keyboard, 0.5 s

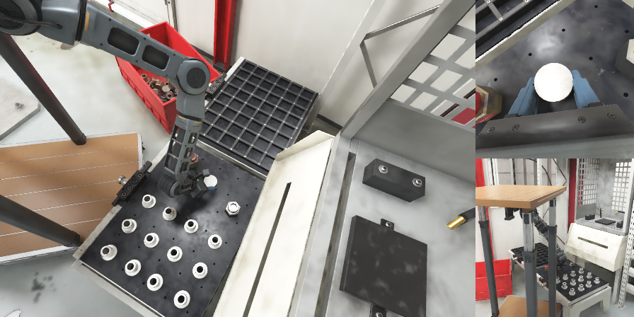R -9 979 419, 57 73 37, 54 0 -84, 55. Camera 1342, 10 87 48, 99 -11 0

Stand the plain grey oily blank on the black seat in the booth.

> a10 r40 s6 x10
